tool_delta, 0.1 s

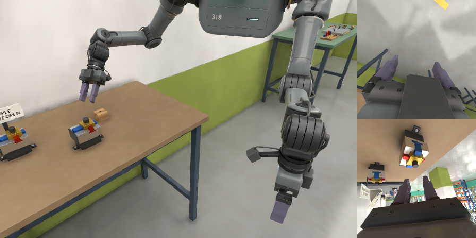R -378 455 887, -17 70 -69, 97 0 -24, 35. L 253 498 406, 0 100 0, -45 0 -89, 94. Base. Camera 644, 0 53 85, 100 1 0

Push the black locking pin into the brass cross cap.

R494501483500500500500 L500500500 B500500500
